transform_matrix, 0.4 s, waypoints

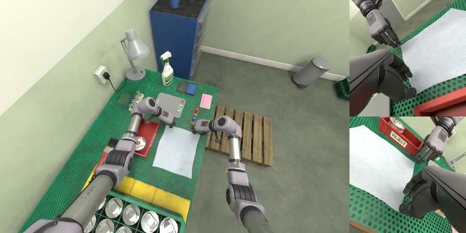R 507 -113 44, 0 0 -100, 23 97 0, 25, tips 15 27 125, 22 67 126, 5 67 125, -11 40 66, -27 38 59. L 539 91 43, -1 0 -100, 10 100 0, 25, tips 15 -27 125, 22 -66 125, 5 -67 125, -11 -40 66, -27 -38 59. Base. Head 6 63. Camera 222 7 823, 44 5 -89, 11 -99 0
right matrix: -0.973 0.233 -0.005 0.507 0.233 0.973 -0.001 -0.113 0.004 -0.002 -1.000 0.044; gripper: 0.025; thumb: 0.015 0.027 0.125; index: 0.022 0.067 0.126; middle: 0.005 0.067 0.125; ring: -0.011 0.040 0.066; little: -0.027 0.038 0.059
left matrix: -0.995 0.098 -0.005 0.539 0.098 0.995 0.002 0.091 0.005 0.002 -1.000 0.043; gripper: 0.025; thumb: 0.015 -0.027 0.125; index: 0.022 -0.066 0.125; middle: 0.005 -0.067 0.125; ring: -0.011 -0.040 0.066; little: -0.027 -0.038 0.059
base: 0.000 0.000 0.000
head: 0.113 1.108

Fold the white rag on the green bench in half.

right matrix: -0.973 0.230 -0.001 0.506 0.230 0.973 -0.001 -0.111 0.001 -0.002 -1.000 0.014; thumb: 0.015 0.027 0.124; index: 0.023 0.067 0.126
left matrix: -0.996 0.093 -0.003 0.538 0.093 0.996 0.001 0.090 0.003 0.001 -1.000 0.013; thumb: 0.015 -0.027 0.124; index: 0.023 -0.067 0.126
